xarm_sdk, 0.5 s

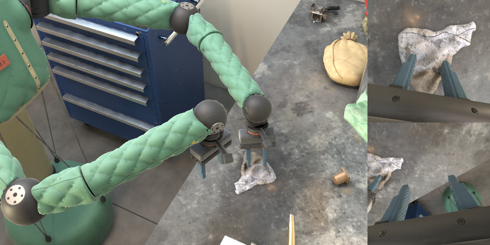R 925 -39 229, 0 0 -100, -35 -94 0, 63. L 988 156 54, 12 -20 -97, -87 -50 0, 41. Camera 1302 -731 1310, -37 56 -75, 87 48 -7
right.set_servo_cartesian([924.8, -38.6, 229.3, 179.8, 0.2, -20.3])
right.set_gripper_position(487)
left.set_servo_cartesian([987.8, 155.7, 53.8, -179.8, -13.7, -60.1])
left.set_gripper_position(317)

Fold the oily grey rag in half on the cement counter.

right.set_servo_cartesian([961.5, 64.6, 171.0, 179.9, -0.3, -32.0])
right.set_gripper_position(363)
left.set_servo_cartesian([942.0, 214.9, 63.4, -180.2, -32.3, -60.0])
left.set_gripper_position(270)
